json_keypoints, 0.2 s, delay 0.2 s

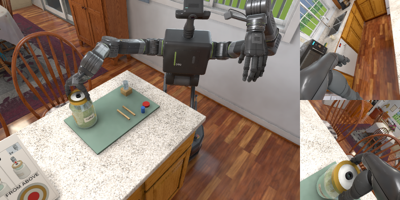R 570 -505 187, 0 0 -100, -20 -98 0, 86, tips 14 -4 125, 23 98 126, 5 97 125, -10 40 58, -21 41 53. L 543 189 377, 0 0 -100, -100 0 0, 96, tips 15 12 123, 21 -106 124, 4 -106 125, -13 -107 122, -28 -104 102. Base. Camera 1245 -86 832, -73 -9 -68, -12 99 0
{"right": {"points": [569.5, -505.1, 306.9, 580.2, -453.1, 187.0, 559.3, -557.0, 186.8], "thumb": [13.5, -3.7, 124.6], "index": [23.1, 97.6, 125.7], "middle": [5.5, 97.0, 125.3], "ring": [-9.6, 40.4, 58.2], "little": [-21.4, 40.6, 53.0]}, "left": {"points": [543.1, 189.1, 497.1, 484.9, 189.1, 377.2, 600.9, 189.2, 376.9], "thumb": [15.1, 12.0, 123.1], "index": [21.1, -105.6, 124.2], "middle": [4.0, -106.2, 125.3], "ring": [-12.5, -106.9, 121.5], "little": [-28.1, -104.4, 102.2]}, "base": [0.0, 0.0, 0.000]}

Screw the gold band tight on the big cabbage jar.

{"right": {"points": [569.6, -505.0, 307.4, 583.3, -461.7, 187.4, 555.6, -548.6, 187.5], "thumb": [17.7, 23.7, 126.6], "index": [22.1, 82.9, 127.7], "middle": [6.1, 84.8, 125.2], "ring": [-10.6, 42.1, 56.0], "little": [-21.4, 41.6, 50.9]}, "left": {"points": [542.2, 188.5, 497.5, 484.1, 188.7, 377.6, 600.1, 188.8, 377.5]}}
